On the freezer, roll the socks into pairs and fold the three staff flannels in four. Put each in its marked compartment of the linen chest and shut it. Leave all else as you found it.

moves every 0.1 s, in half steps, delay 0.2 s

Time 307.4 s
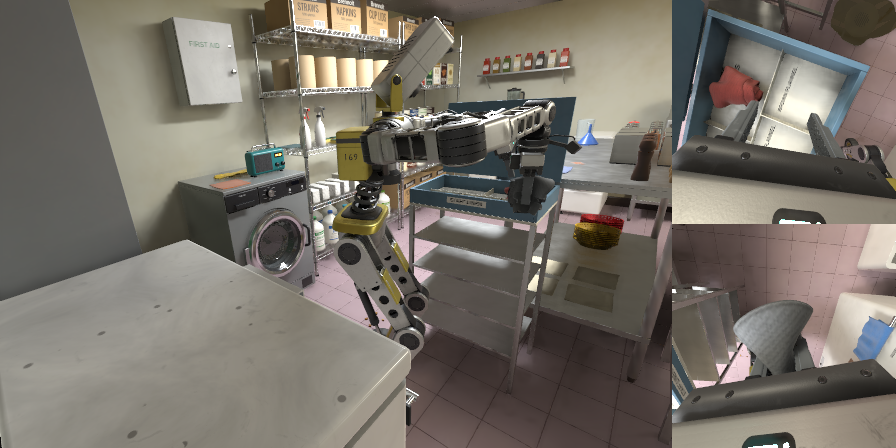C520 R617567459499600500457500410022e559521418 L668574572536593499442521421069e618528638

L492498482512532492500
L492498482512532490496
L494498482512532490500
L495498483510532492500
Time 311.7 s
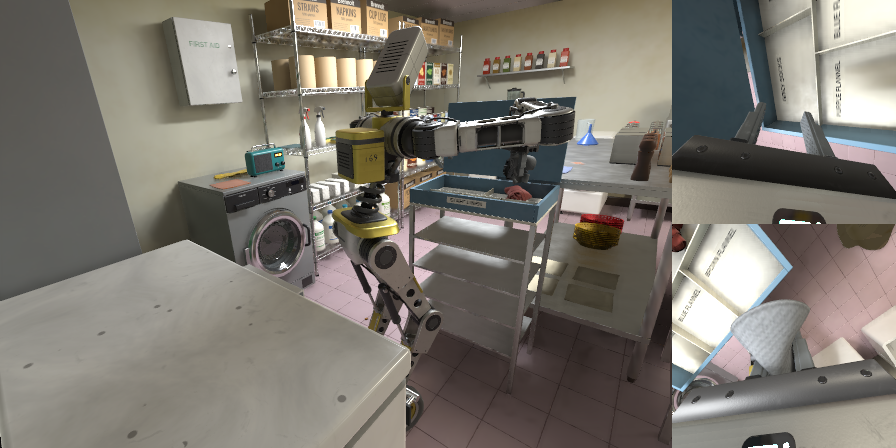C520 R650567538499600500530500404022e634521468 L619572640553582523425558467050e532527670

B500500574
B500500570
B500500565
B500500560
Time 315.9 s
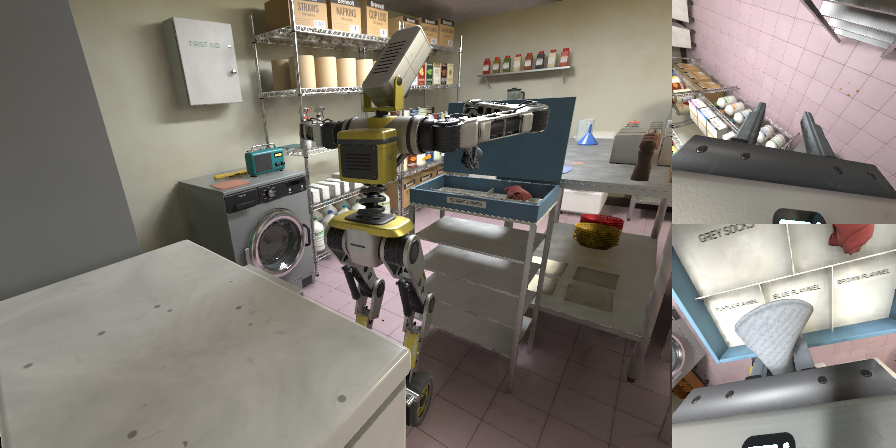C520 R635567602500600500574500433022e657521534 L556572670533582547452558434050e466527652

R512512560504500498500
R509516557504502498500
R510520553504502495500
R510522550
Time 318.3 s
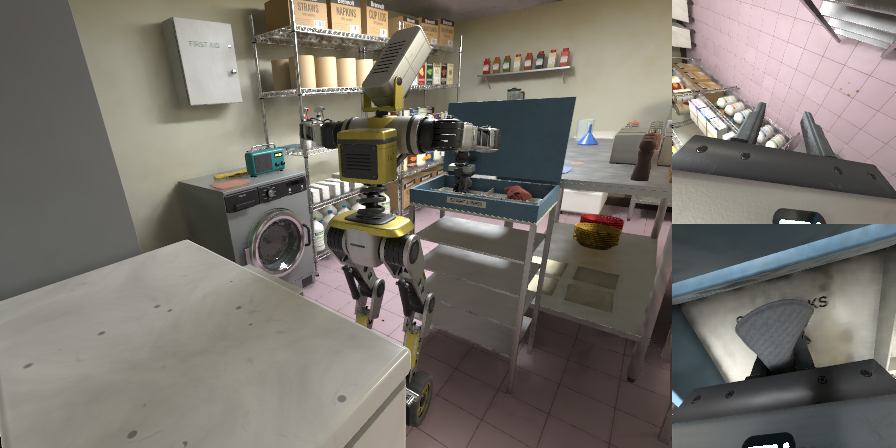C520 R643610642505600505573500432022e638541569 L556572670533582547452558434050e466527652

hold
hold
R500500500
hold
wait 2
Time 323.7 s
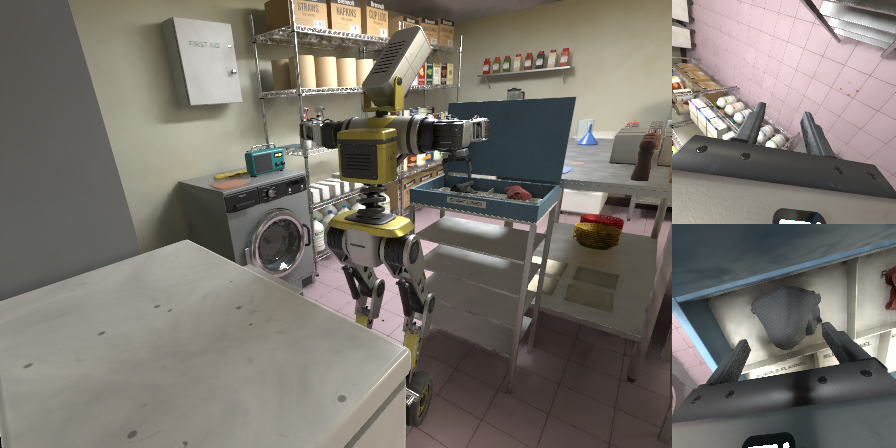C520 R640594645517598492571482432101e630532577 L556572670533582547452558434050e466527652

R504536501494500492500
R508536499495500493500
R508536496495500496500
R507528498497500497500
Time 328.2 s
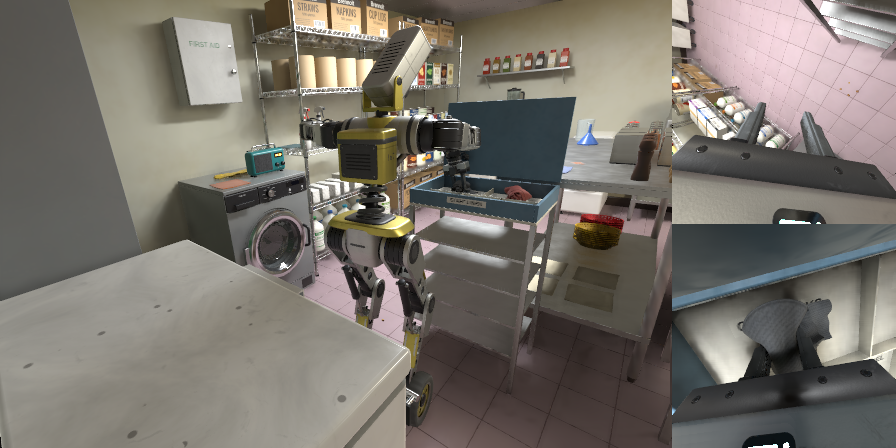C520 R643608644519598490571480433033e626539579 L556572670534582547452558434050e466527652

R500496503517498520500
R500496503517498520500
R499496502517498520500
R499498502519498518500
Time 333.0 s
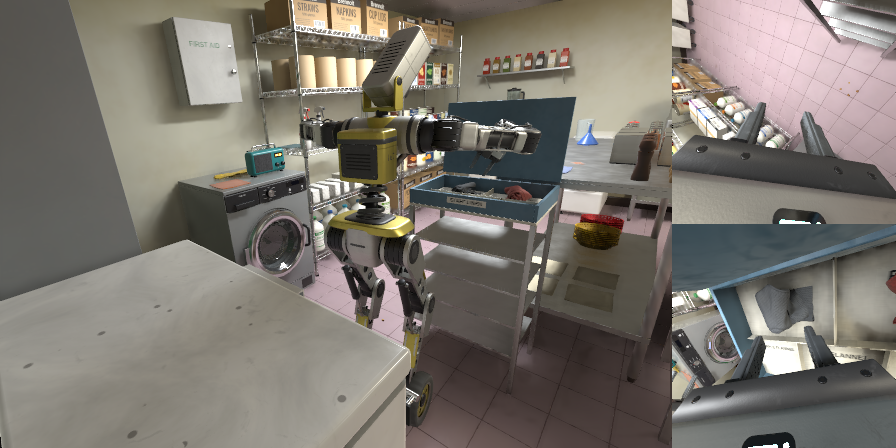C520 R655583628469588535566547442055e655539538 L556572670533582547452558434050e466527652

R492500509494500495500
R486502517492502491500
R479506522489502485500
R475510526484500482500
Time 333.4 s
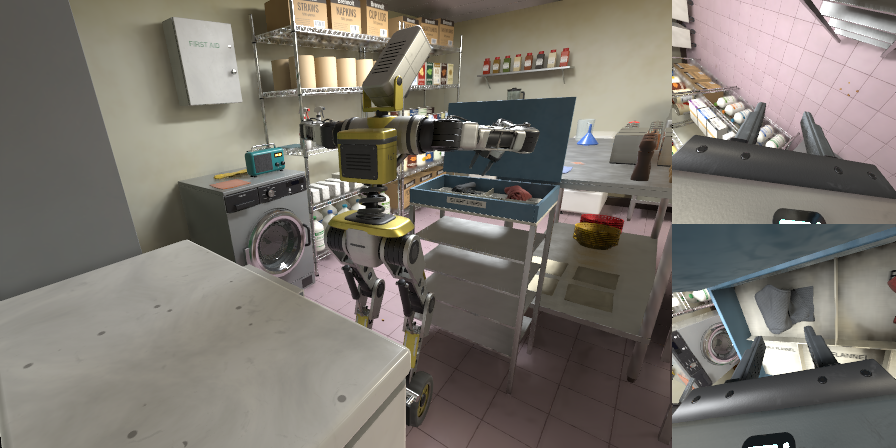C520 R654583629471590533567544440055e655538540 L556572670533582547452558434050e466527652

R476510529483502480500
R476514529483502480500
R474516528481502479500
R475518526480502481500
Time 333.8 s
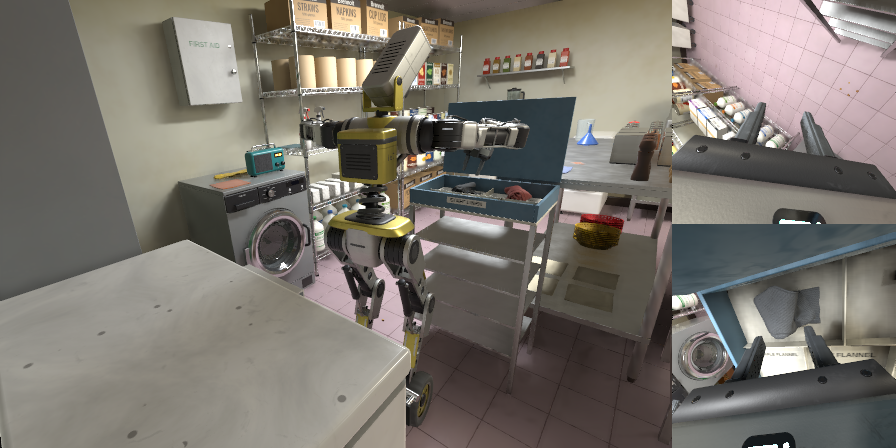C520 R649585635484596522571527435055e651536549 L556572670533582547452558434050e466527652

R477520528481502479500
R479522525481502479500
R481522523483500480500
R484524523484500482500
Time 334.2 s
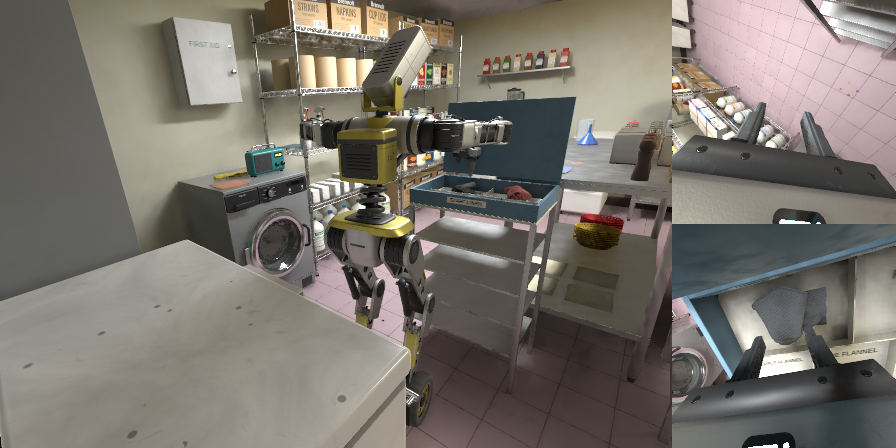C520 R644590641499600508573506432055e644533563 L556572670533582547452558434050e466527652

R484526523484502482500
R484530523486502483500
R486536520487500484500
R493540512489500488500
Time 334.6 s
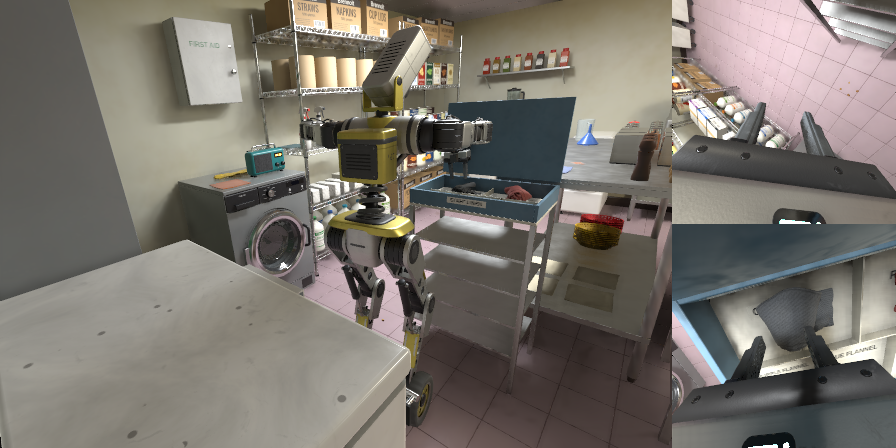C520 R639596646514599494572485432055e629534578 L556572670533582547452558434050e466527652

R498540506494500492500
R502540501
R504538498
R504526498500500500500
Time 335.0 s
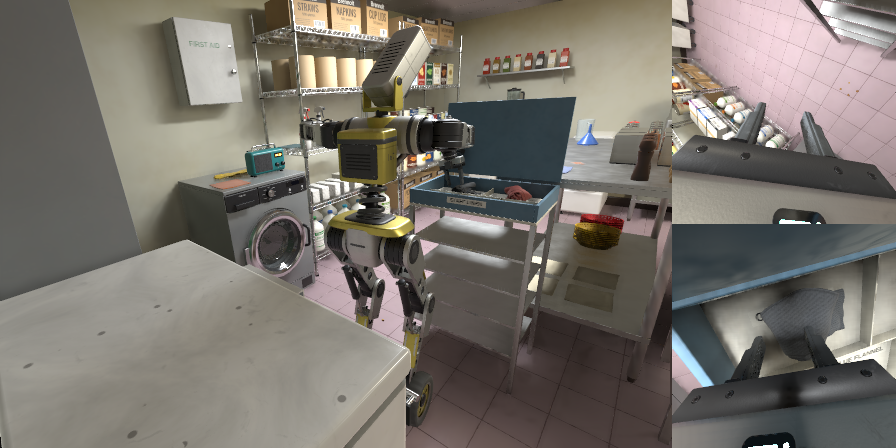C520 R638603648520597488571477433055e620538583 L556572670533582547452558434050e466527652

R501514498
R500506500
hold
hold
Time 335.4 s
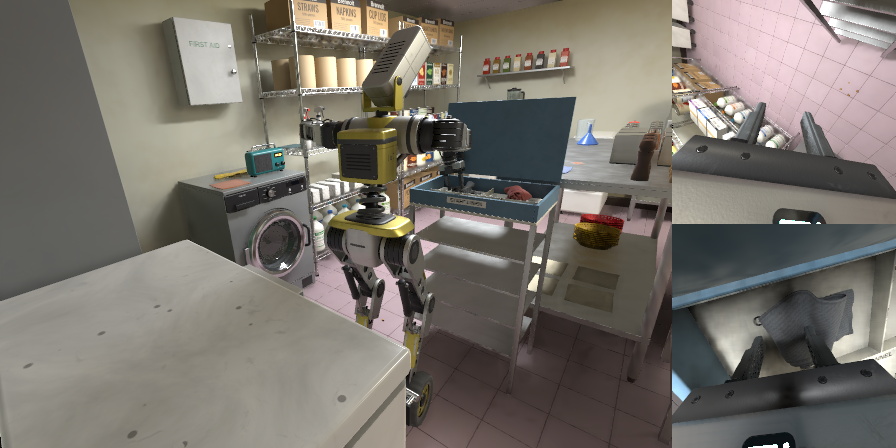C520 R639608647520597488571477433055e617541584 L556572670533582547452558434050e466527652

hold
R502502501
R502504501
hold
hold
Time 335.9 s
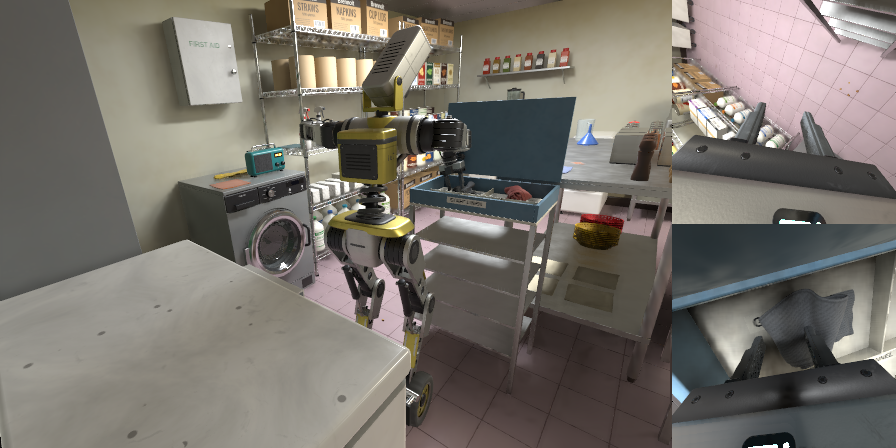C520 R639609648520597488570477433055e617541584 L556572670533582547452558434050e466527652

R500502500
R500504500
hold
R500504500
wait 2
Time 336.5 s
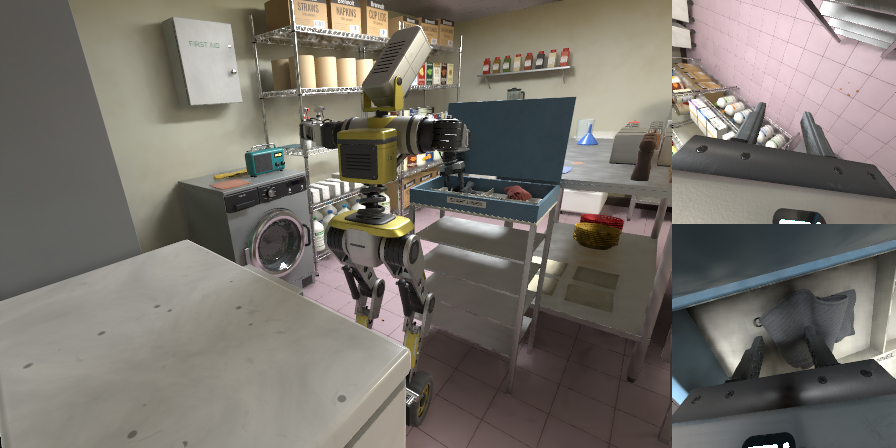C520 R639609648521597488570477433055e616541584 L556572670533582547452558434050e466527652

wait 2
R501504498500500500495
R503504497
hold
R504504498502500501494
R505504497
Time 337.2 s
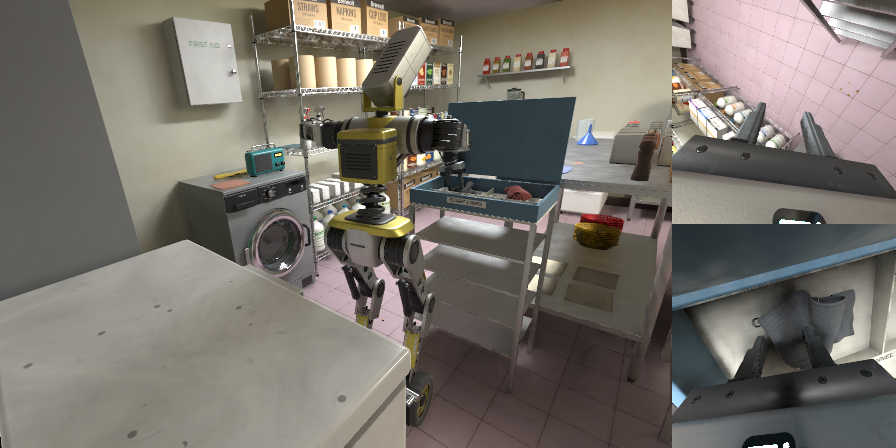C520 R639609647521597488570476433050e617541584 L556572670533582547452558434050e466527652

R503504497502500501494
R503504497
R503504497499500502495
R505504497
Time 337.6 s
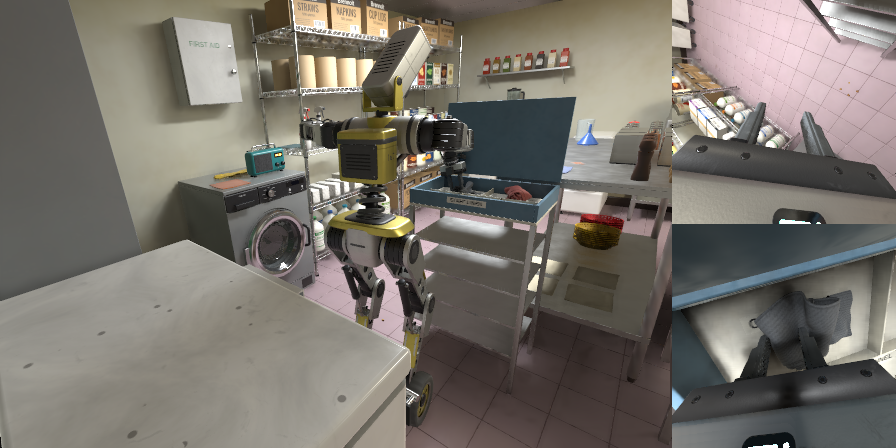C520 R640609647521597488570477433039e619541583 L556572670534582547452558434050e466527652

R503506497502500501495
R504506495
R503504497502500501495
R504506498
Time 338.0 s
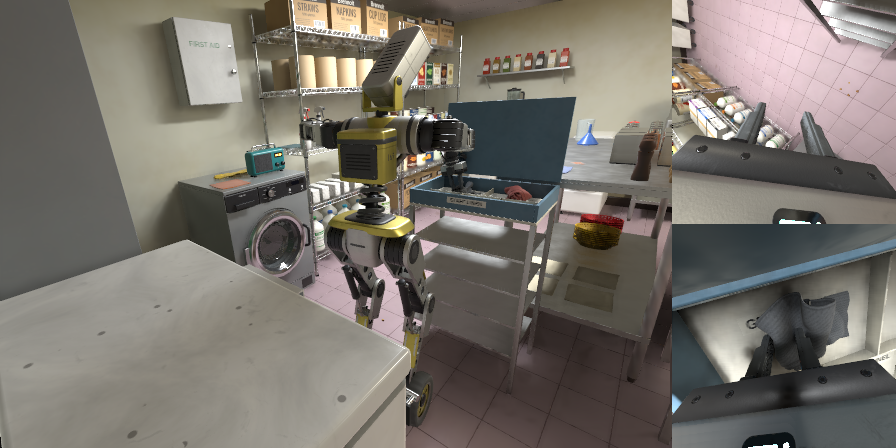C520 R641609646521597488570477433031e620541582 L556572670533582547452558434050e466527652

R503506497499500502495
R504504495
R504506495500500500495
R505506497
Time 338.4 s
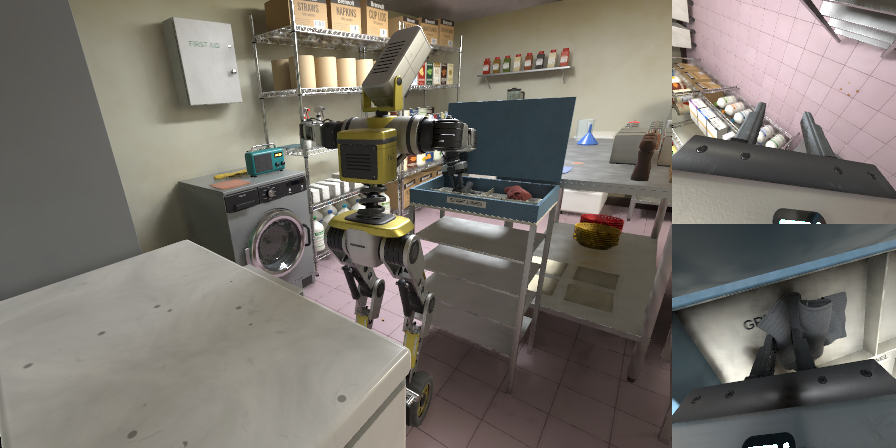C520 R641609645521597488570477433023e621541582 L556572670533582547452558434050e466527652

R505504497502500501495
R504506495
R504506495500500500495
R504506495
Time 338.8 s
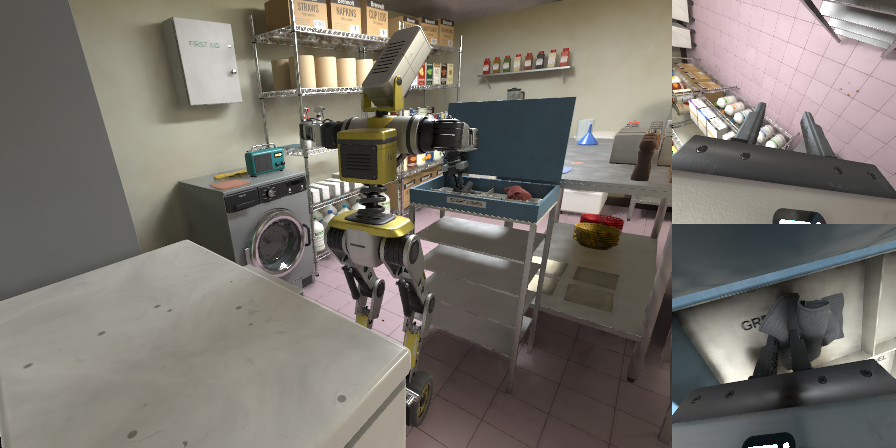C520 R642608645521597489571477433017e623541581 L556572670534582547452558434050e466527652

R503506497499502502495
R501506498
hold
hold
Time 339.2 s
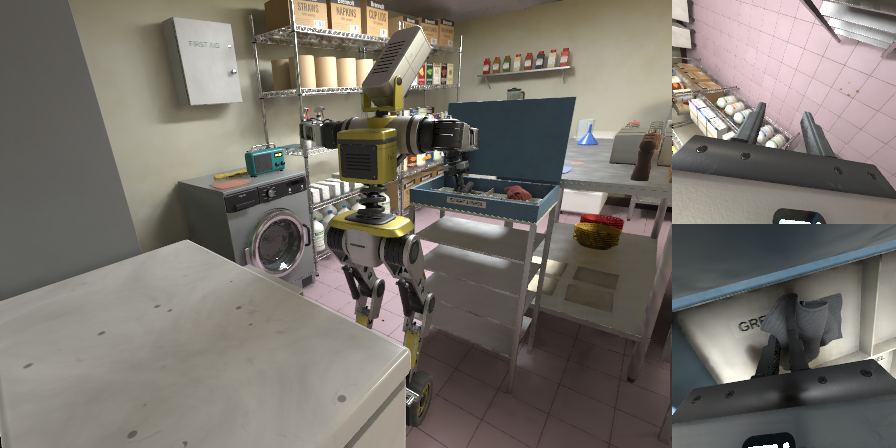C520 R643608644520597488570477433014e624541580 L556572670533582547452558434050e466527652

R493504505503500503496
R485502511505498504505
R476500519506498508500
R471498525508500512505
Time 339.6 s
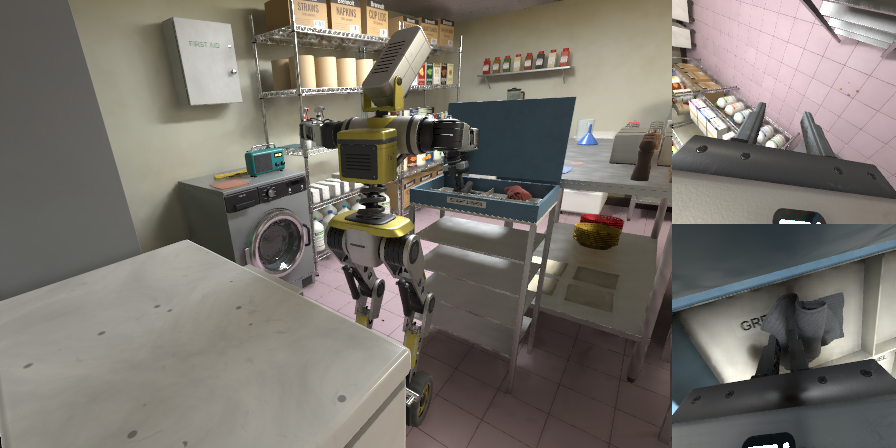C520 R642608645520597489570478432013e624541581 L556572670533582547452558434050e466527652

R472494524511500512500
R477492518511498512505
R485490511513498513500
R492490506513500516500
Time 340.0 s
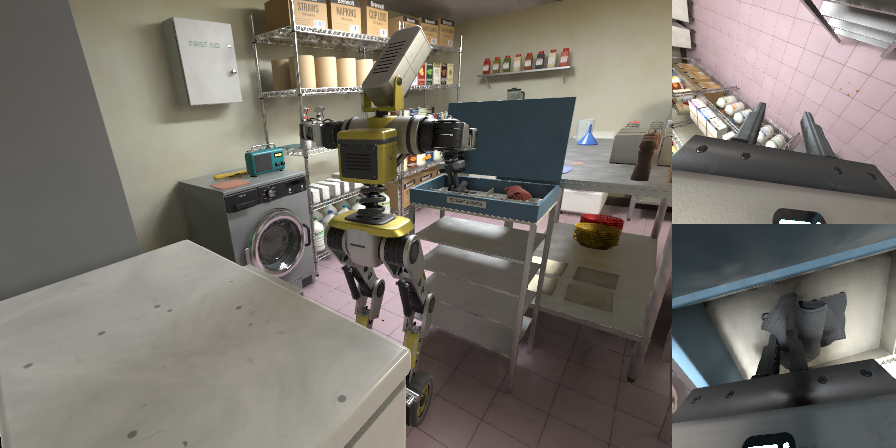C520 R637607650513599496572488432012e622540581 L556572670533582547452558434050e466527652

R496488505514500517500
R496488505517498520505
R496490505517498520500
R496490505519498518500
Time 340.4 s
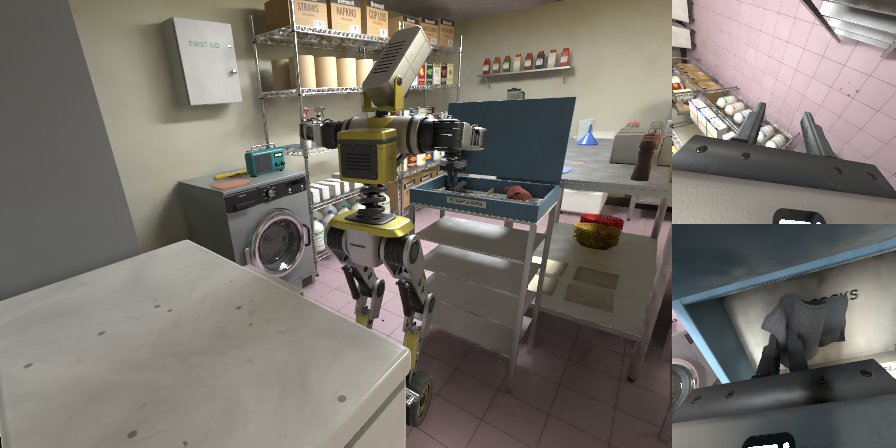C520 R635604651501600506573503432012e628540577 L556572670534582547452558434050e466527652

R497492503519498518500
R501496498517500520500
R505498494517500520500
R509496492517498520500
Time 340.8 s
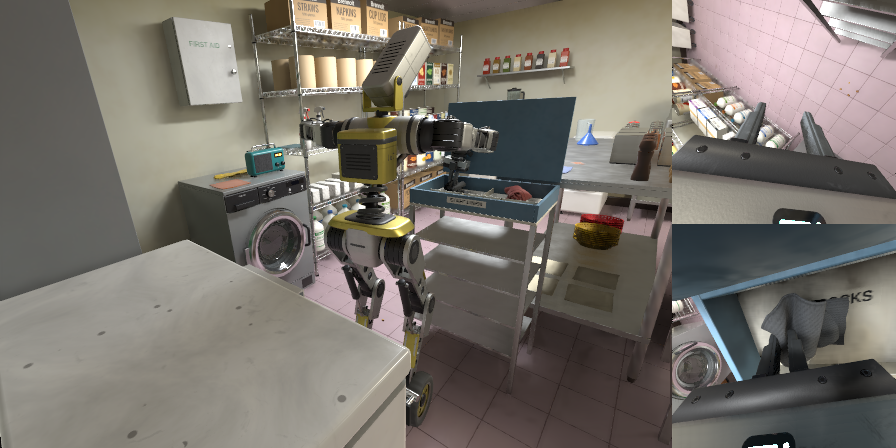C520 R634602652487597519572523435012e636541570 L556572670534582547452558434050e466527652

R509498492514498514505
R508498494509500511500
R503500497505500507500
R501500498
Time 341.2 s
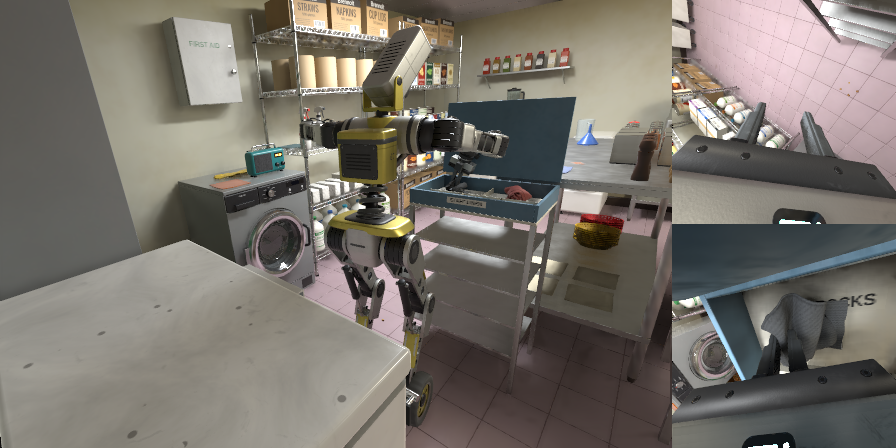C520 R636602650475592530569538439012e642545563 L556572670533582547452558434050e466527652

hold
hold
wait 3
R499500502505502504500
R500498503508504506500
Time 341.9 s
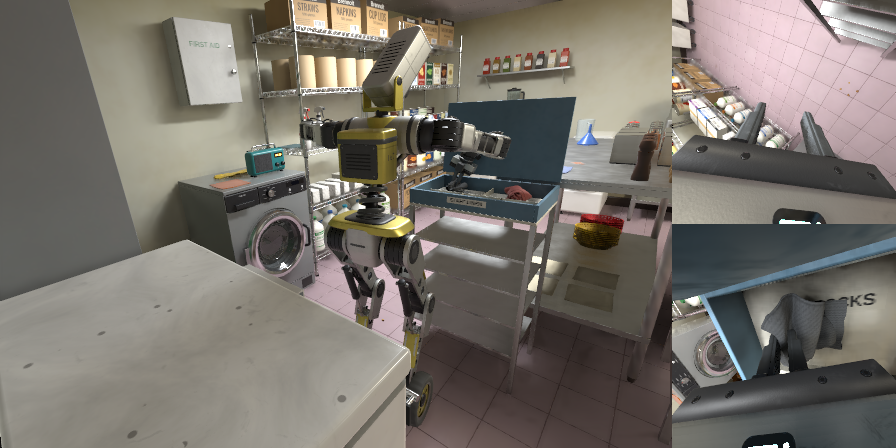C520 R636602650474591531568541439012e643546561 L556572670533582547452558434050e466527652

R500498503512506510500
R499498504516508516500
R499500504517510517500
R500498503517510517500
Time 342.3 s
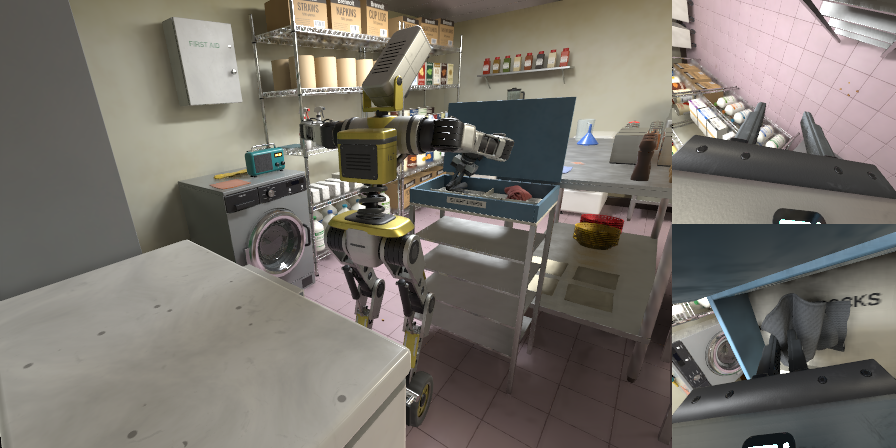C520 R636602650470587538564549440011e644547558 L556572670533582547452558434050e466527652

R500498503517508514505
R500498503517508514500
R499498502518510515500
R499498502518508515500
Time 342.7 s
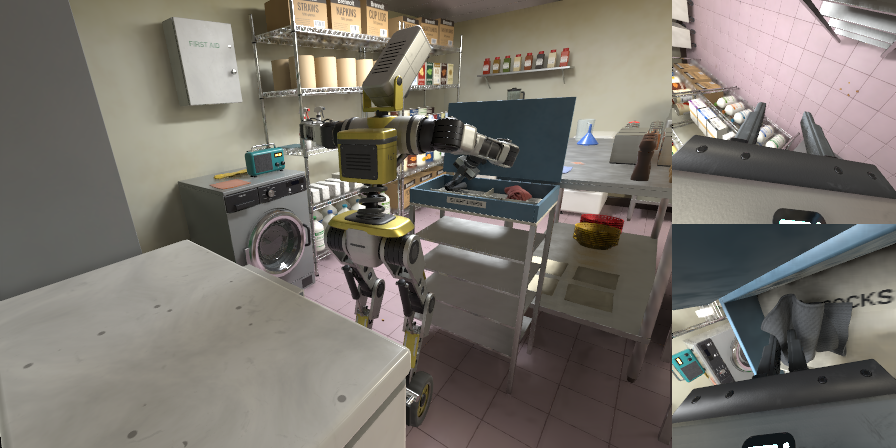C520 R636601651463578551553563443011e646552552 L556572670533582547452558434050e466527652

R500500503518506515500
R500500503520504517505
R500500500521504515500
R501498498520504514500
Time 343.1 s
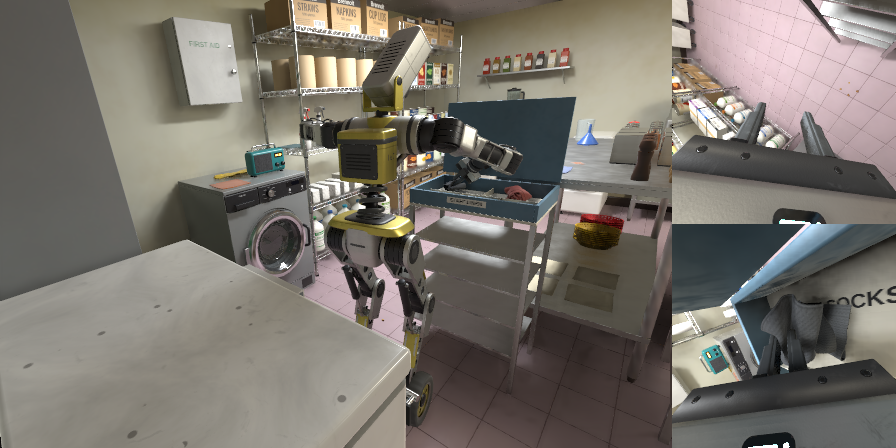C520 R636601652458565563542576450011e647557547 L556572670533582547452558434050e466527652

R500498497520504514500
R503500497520504514500
R503500497517502511505
R503500497511502509500
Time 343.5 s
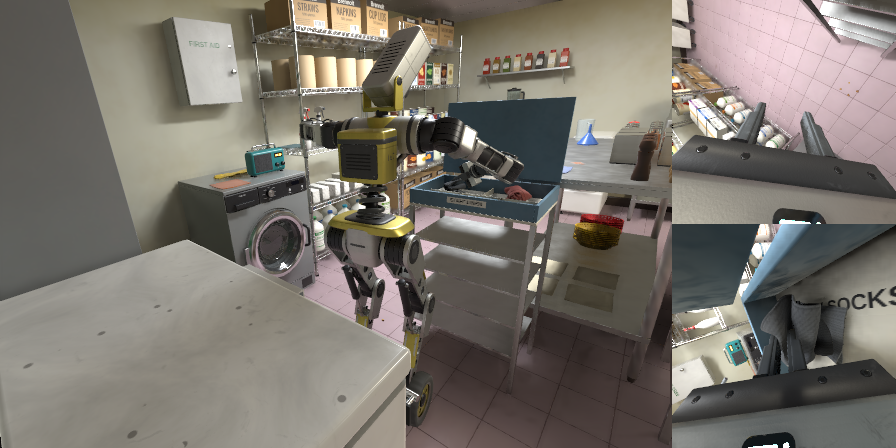C520 R636601651454550573532586461011e645563542 L556572670533582547452558434050e466527652

R501500498506502505500
hold
hold
hold
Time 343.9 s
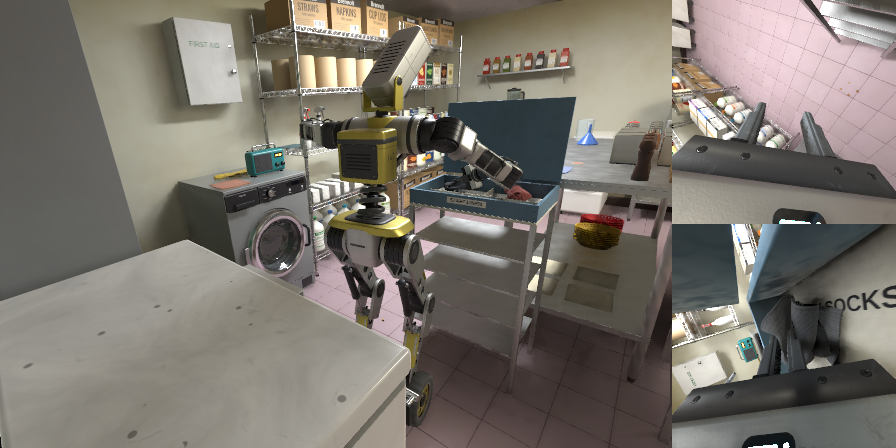C520 R637601651453542577527591467010e644568539 L556572670533582547452558434050e466527652

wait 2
R501502496
R504504493498500499500
R507506488497500497500
R510508485496500499500
R513506482496500499500
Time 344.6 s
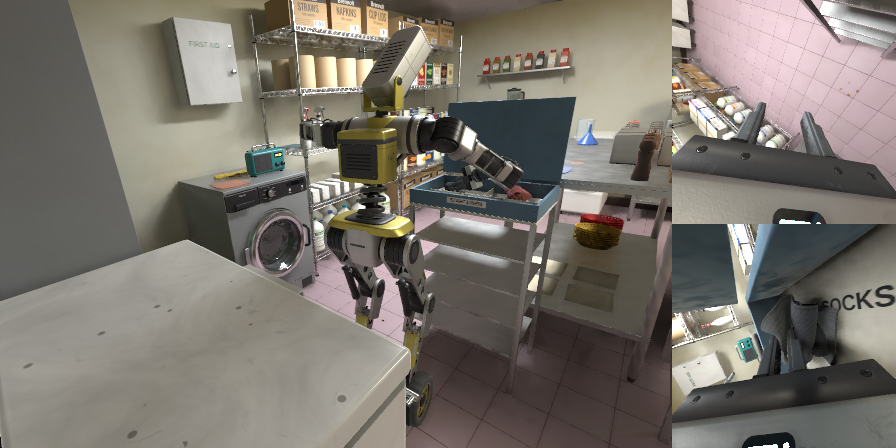C520 R637601650453543577528590467010e644568539 L556572670533582547452558434050e466527652

R511504483497500497500
R509502486497500497500
R508502491497500497500
R504500495
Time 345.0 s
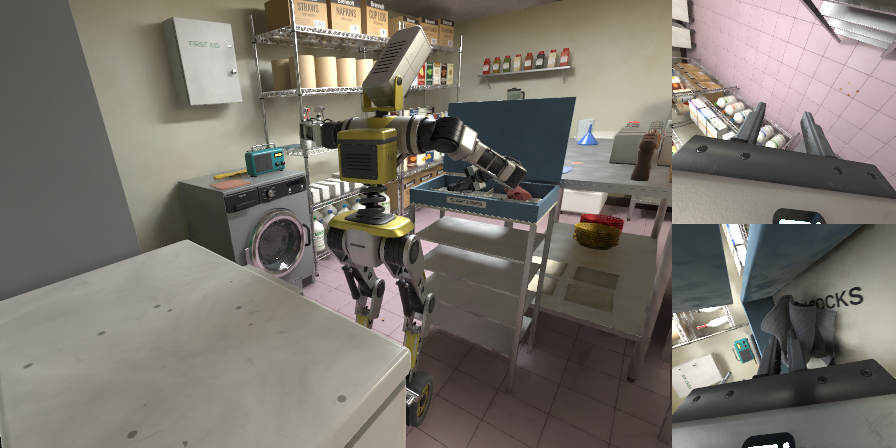C520 R640602646454546576529589464010e645567536 L556572670533582547452558434050e466527652

hold
hold
R499492502500500503500
R496486505503500503500
R493482512505500504500
